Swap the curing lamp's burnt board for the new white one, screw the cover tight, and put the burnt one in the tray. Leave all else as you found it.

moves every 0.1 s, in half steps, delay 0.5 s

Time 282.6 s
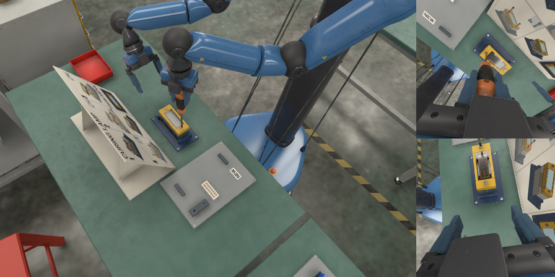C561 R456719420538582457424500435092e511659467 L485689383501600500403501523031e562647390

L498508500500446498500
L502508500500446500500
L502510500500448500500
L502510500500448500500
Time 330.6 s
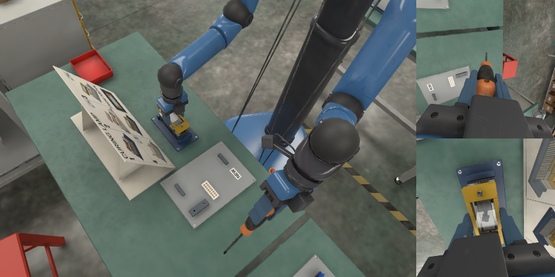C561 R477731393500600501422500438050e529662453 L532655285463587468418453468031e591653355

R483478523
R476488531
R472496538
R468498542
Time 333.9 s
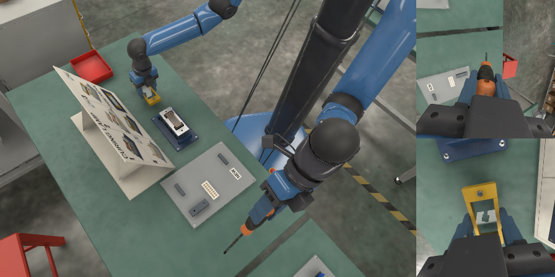C561 R448743430500600500422500438050e517661462 L532655285463587468418453468031e591653355

R500508500
R500508500
R500504500
R500502500
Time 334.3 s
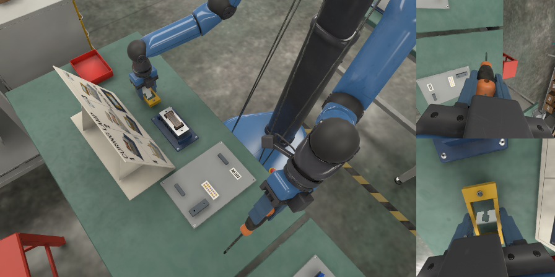C561 R448745430500600501422500438050e516660462 L532655285463587468418453468031e591653355

R500502500
R500502500
R500502500
R500502500
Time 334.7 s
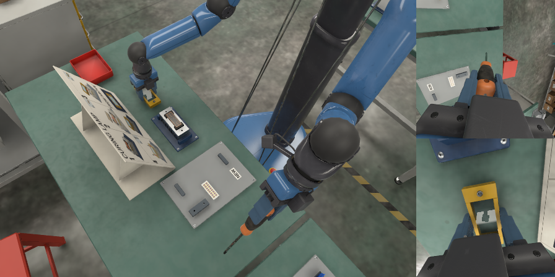C561 R448747430500600500422500438050e515660461 L532655285463587468418453468031e591653355

R502502500
R502502502
R502504502
R500498500
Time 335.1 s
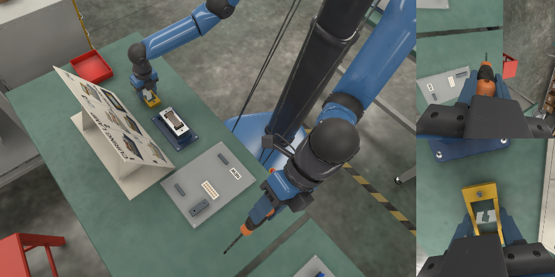C561 R447748430500600500422500438050e515660461 L532655285463587468418453468031e591653355

hold
R500498500
hold
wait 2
R502500502500500500516
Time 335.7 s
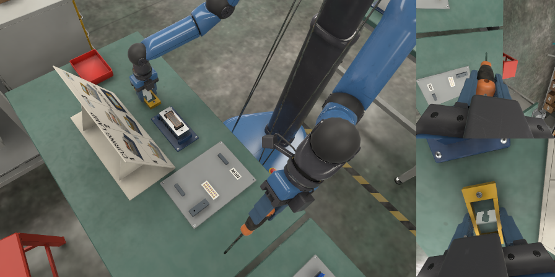C561 R447748430500600500422500438050e515660461 L532655285463587468418453468031e591653355

hold
hold
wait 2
R500498500
hold
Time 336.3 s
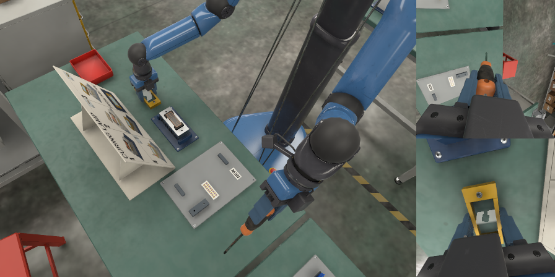C561 R448748430500600500422500438050e515660461 L532655285463587468418453468031e591653355

hold
R500498500
R500486500
R500474500
R504462496
R508452492
R515448485
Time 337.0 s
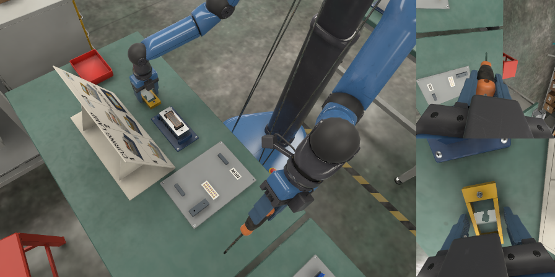C561 R448748430500600501422500438066e515660461 L532655285463587468418453468031e591653355

R521448477
R526454471
R528458466500500500497
R532468462
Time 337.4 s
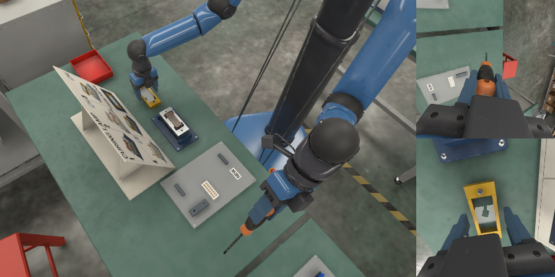C561 R448741429500600500422500438066e518661462 L532655285463587468418453468031e591653355

R534480458
R538490454
R539494452500500500496
R539500450500500500496
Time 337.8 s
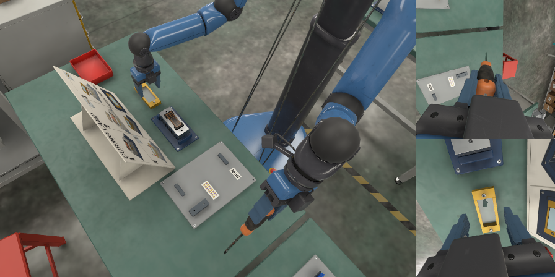C561 R453730424500600500422500438066e523663462 L532655285463587468418453468031e591653355

R539504448
R539504450500500500496
R539502452
R538502454500500500496
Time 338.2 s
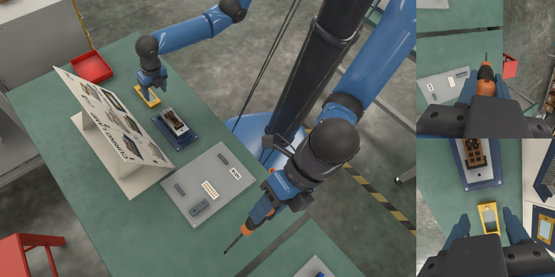C561 R461727414500600501422500438062e526663460 L532655285463587468418453468031e591653355

R534502456
R528502464498500498496
R521502475
R511500487500500500496
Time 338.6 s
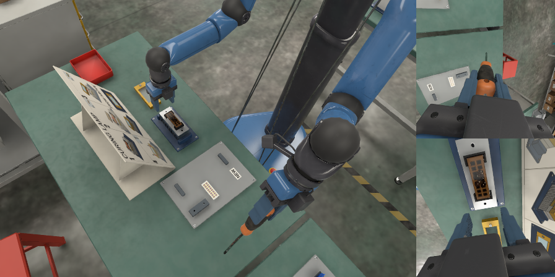C561 R469727403499600501422500438055e528663456 L532655285463587468418453468031e591653355

hold
R500500500
hold
hold
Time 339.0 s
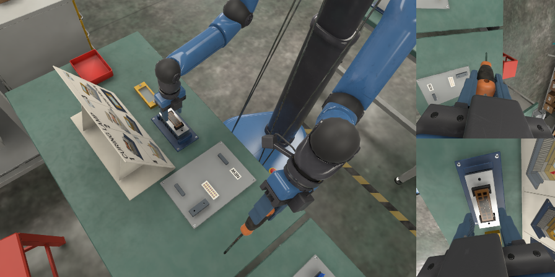C561 R476728394500600501422500438047e529663453 L532655285463587468418453468031e591653355

R500502500
R500506500500500500497
R500510502
R502512502
R502514502
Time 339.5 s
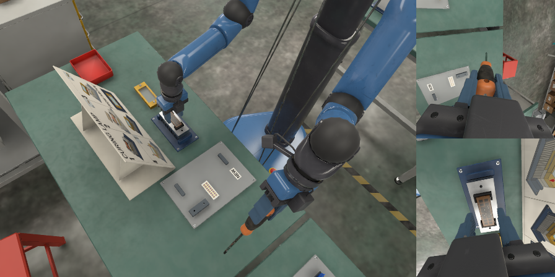C561 R477728393500600501422500438043e529663453 L532655285463587468418453468031e591653355

R500516502
R498512502
R500508500
R500504500
